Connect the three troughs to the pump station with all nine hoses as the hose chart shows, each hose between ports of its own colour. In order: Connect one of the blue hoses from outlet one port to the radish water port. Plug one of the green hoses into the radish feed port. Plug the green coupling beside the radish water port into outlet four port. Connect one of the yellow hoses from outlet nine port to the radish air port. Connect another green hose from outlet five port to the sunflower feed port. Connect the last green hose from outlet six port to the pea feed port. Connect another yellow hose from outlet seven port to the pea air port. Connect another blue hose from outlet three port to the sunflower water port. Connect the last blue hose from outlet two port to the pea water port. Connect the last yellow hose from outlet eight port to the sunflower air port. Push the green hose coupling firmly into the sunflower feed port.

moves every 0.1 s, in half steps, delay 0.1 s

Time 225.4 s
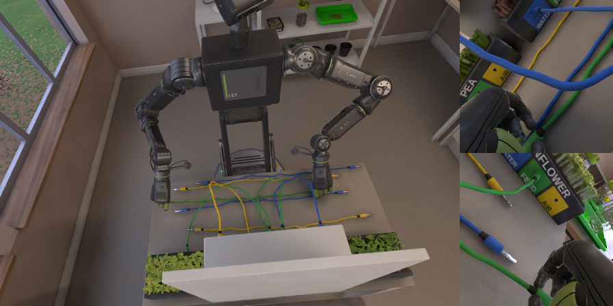C557 R412752355477597494507495400001t518535606i518557608m506545563r490542557l478541551e389709452 L572759365516598485519512597004t518464606i518434608m506457575r490460566l479461560e628684436

L497468500506484494500t501497497i501507497m500500498r500500498l500500498
L496474501507482493500t500499500i500505500m500499500r500501500l500501500
L497482503507484493500i500503501m500500501r500500501l500500501
L499488501504490496500i500503502m500500501r500500501l500500501
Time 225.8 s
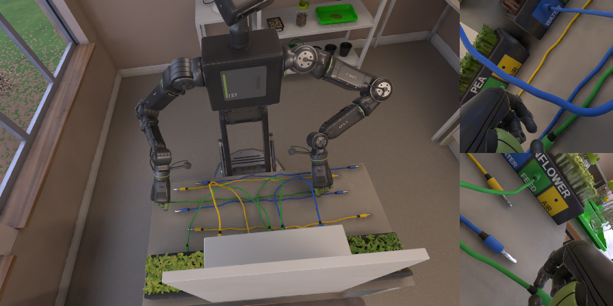C557 R412751355477597494507495400001t518535606i518557608m506545563r490542557l478541551e389709452 L572754365521597491509507599000t518463605i518439606m506457573r490460565l479461559e627685433

Li500504501
Lt500499500i501505500
Lt500498500i501505500
Lt500498500i501505499
